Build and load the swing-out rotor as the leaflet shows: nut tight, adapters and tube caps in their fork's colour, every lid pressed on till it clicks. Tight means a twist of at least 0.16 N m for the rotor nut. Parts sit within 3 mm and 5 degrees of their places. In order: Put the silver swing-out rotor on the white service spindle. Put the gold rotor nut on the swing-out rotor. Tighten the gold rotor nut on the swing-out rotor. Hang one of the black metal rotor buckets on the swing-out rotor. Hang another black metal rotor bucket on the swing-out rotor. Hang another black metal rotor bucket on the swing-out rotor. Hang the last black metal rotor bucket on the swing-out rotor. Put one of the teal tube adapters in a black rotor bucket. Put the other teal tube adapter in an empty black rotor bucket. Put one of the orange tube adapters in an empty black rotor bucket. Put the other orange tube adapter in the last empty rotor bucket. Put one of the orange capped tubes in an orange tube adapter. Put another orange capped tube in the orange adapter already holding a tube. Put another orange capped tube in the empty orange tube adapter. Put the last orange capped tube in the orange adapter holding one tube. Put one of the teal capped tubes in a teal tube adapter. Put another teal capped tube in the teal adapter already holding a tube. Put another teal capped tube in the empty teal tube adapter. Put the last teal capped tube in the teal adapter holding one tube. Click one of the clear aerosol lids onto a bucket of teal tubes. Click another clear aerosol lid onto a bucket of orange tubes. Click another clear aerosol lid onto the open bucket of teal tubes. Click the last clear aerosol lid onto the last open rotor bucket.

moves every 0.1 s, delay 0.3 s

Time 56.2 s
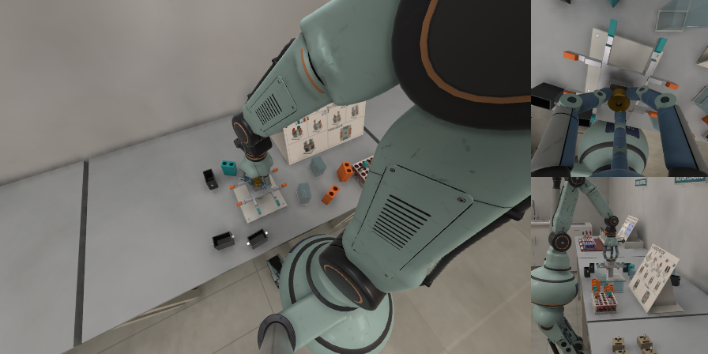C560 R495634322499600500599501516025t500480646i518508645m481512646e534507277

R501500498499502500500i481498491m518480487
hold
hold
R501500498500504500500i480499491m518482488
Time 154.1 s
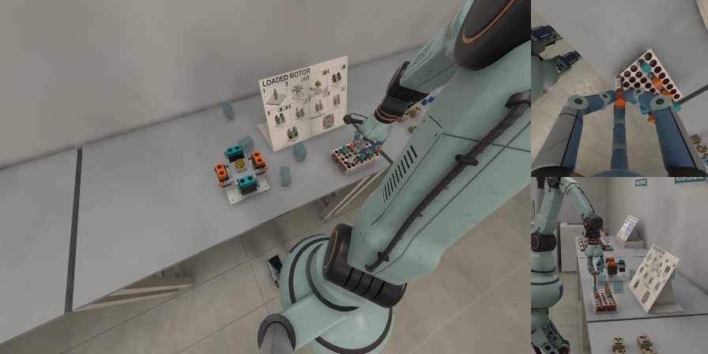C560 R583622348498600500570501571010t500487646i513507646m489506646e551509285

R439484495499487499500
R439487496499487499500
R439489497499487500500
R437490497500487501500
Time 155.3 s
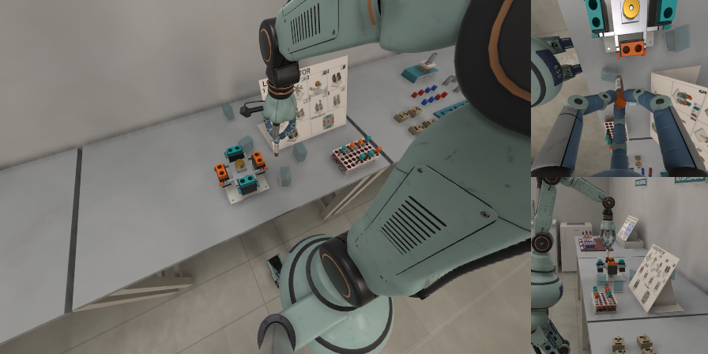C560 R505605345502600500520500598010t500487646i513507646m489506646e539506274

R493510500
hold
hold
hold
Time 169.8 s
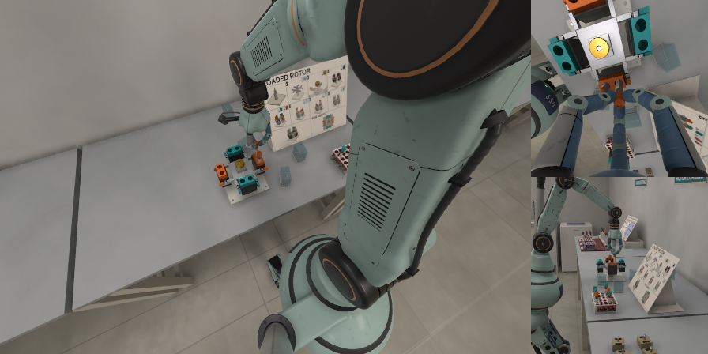C560 R494620351500600501538499592010t500487646i512507646m489506646e531511287

R500505500499500500500
R500505500
R500506500
R500506500
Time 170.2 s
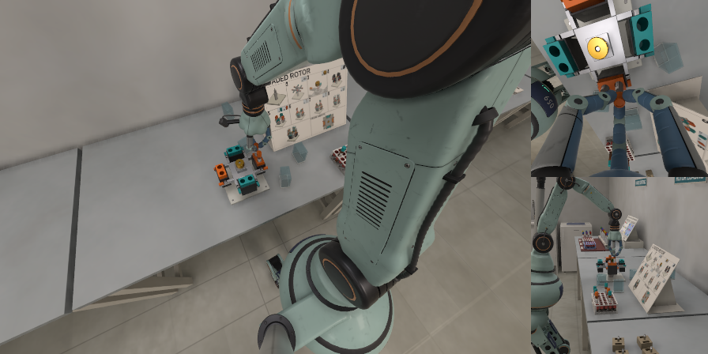C560 R494623351500600500538500592010t500487646i512507646m489506646e530512288

R500505500
hold
R500500500
hold
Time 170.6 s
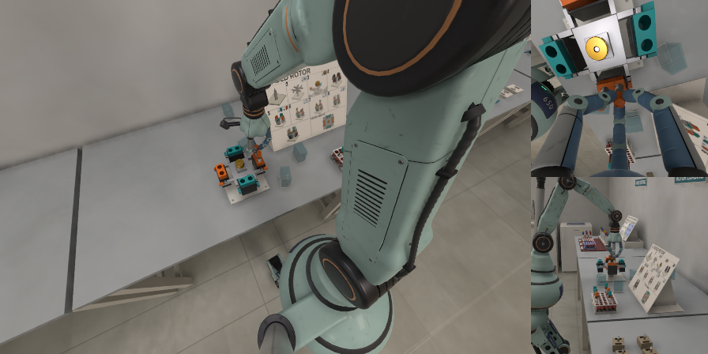C560 R494625351500600500538500592010t500487646i512507646m489506646e529512290

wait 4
R500499500t500507497i493496497m509493495
Rt500501500i499500500m501499500
R500498500t500498500i502501500m498501500
R500497500t500496500i503502500m497502500
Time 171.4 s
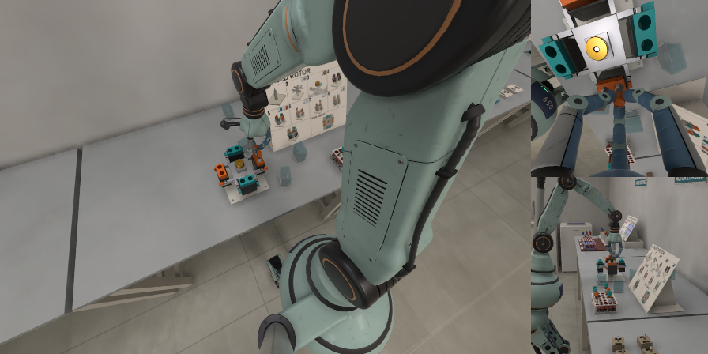C560 R494625351500600500538500592010t500487646i512507646m489506646e530512289

R500496500t500494499i506503499m494504499
R500493500t500494500i505503500m494504500
R501485500
R504478501
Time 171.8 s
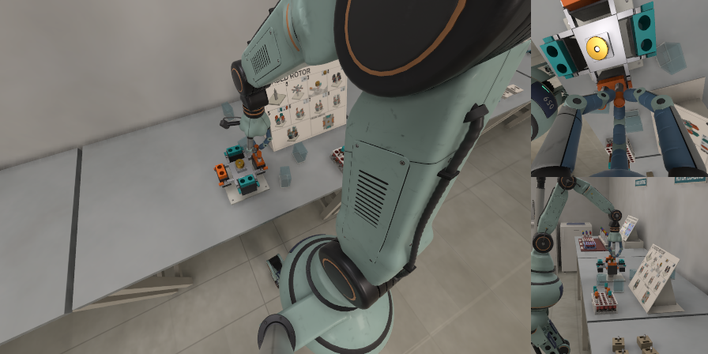C560 R494624351500600500538500592017t500483646i514508646m486508647e530512289

R518475504500502500500
R534476507500503500500
R548485510500504500500i500500501
R555496512500505500500
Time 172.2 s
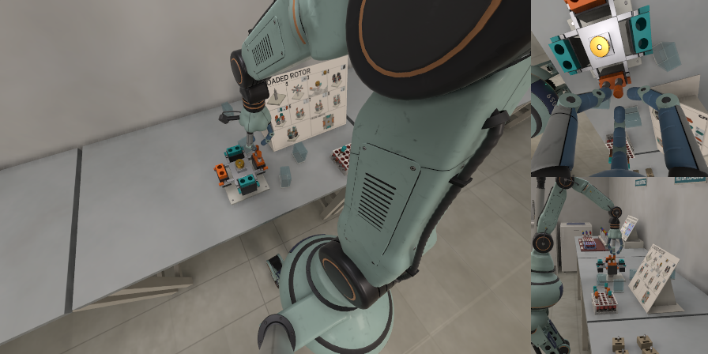C560 R496616351500600500538500592027t500478646i519511646m481511647e533510284

R557502513500505499500
R558505513500505499500
R559508512500506499500
R560509512500506499500
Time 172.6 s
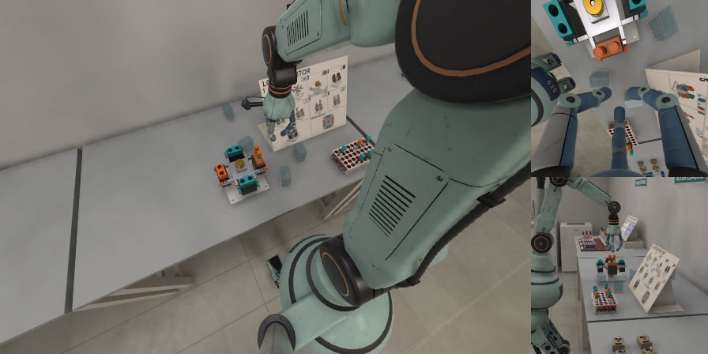C560 R517611356499600500545500590028t500478646i519511647m481511647e539508281

R558509513500506499500
R559509513500507499500
R559511513500509499500
R557513513501511499500
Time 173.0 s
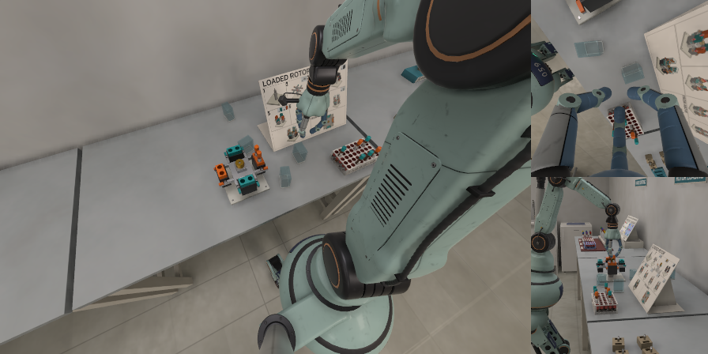C560 R543614361499600500552501585028t500478646i519511647m481511647e543509286

R557516513501512499500
R557518513500510499500
R557520513500509499500
R554521512500508498500
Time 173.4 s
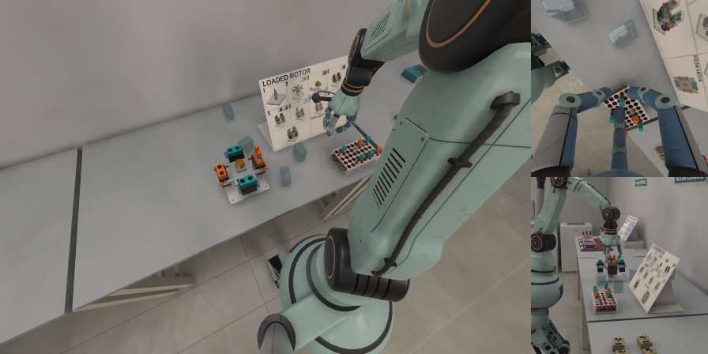C560 R565618365499600500562501578028t500478646i519511647m481511647e548511292

R547522510500507498500
R537523508501505499500
R523522506501503499500
R511518503
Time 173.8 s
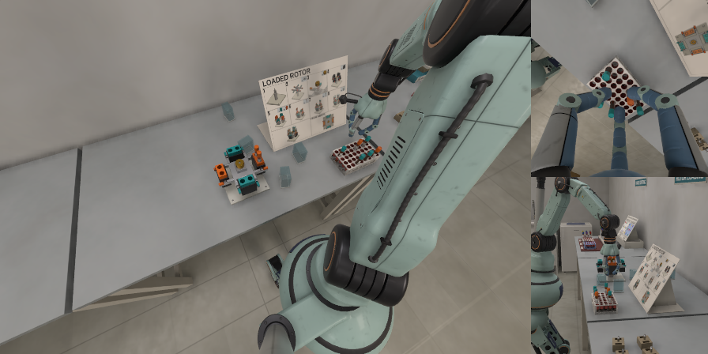C560 R590626370499600500573501569028t500478646i519511647m481511647e559518303

R504511501
hold
hold
R500499500500501500500
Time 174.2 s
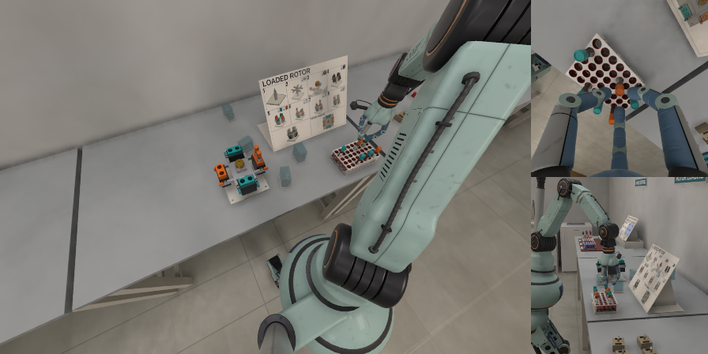C560 R601635373500600500576500565028t500478646i519511647m481511647e566523310

hold
R500500501
hold
hold
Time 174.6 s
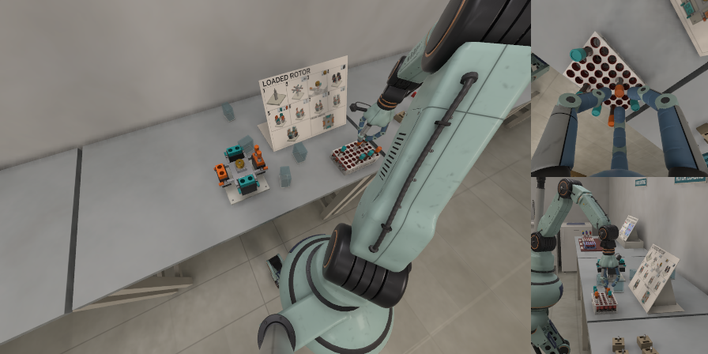C560 R601636373500600500577500564028t500478646i519511647m481511647e566523310

R500505500
R500510499500499500500
R500513500
R500512500
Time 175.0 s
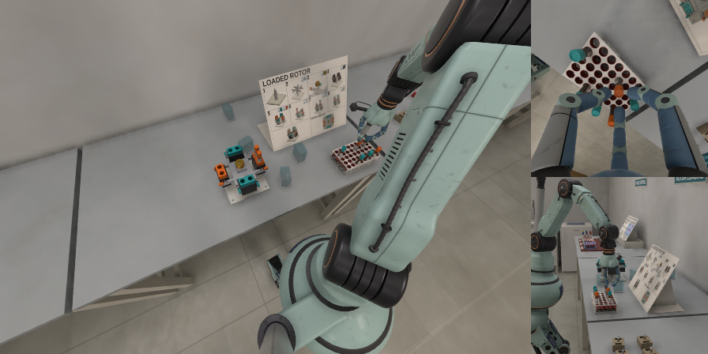C560 R601636373500600500577500564028t500478646i519511647m481511647e566524310

R500510500
R500507500
hold
hold
